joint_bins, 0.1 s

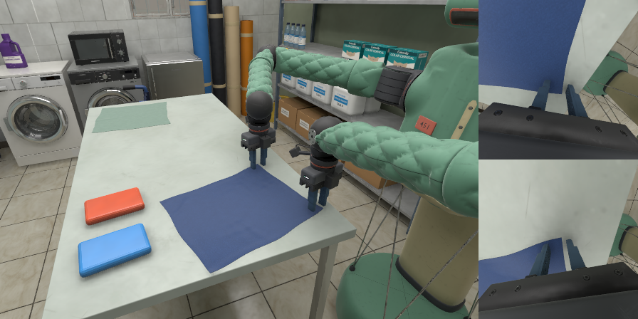R joints 102 62 -104 128 92 -84 -38, 605 -272 13, 0 0 -100, -97 -23 0, 32. L joints 104 30 -105 127 -85 76 19, 545 -10 13, 0 1 -100, -97 -23 -1, 32. Torso joints 541. Camera 964 497 508, -31 -81 -49, -93 36 -2

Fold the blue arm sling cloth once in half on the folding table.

128 128 128 128 127 128 128 57 128 128 128 128 128 127 127 58 128
